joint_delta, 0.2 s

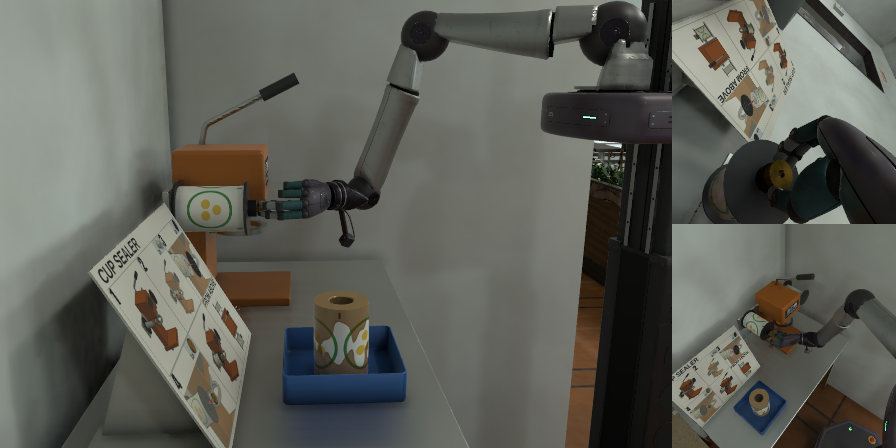R joints 35 89 3 70 -62 -79 -70, 686 -181 235, 98 -19 0, 19 98 6, 24, tips 13 26 124, 24 66 125, 6 66 125, -10 41 57, -21 41 52. Torso joints 912. Base. Camera 836 1015 476, -23 -95 -22, -97 24 0

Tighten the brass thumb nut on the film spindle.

R528560544442493433610485t505515496i499493498m500494498r499501499l500500500 B500500500
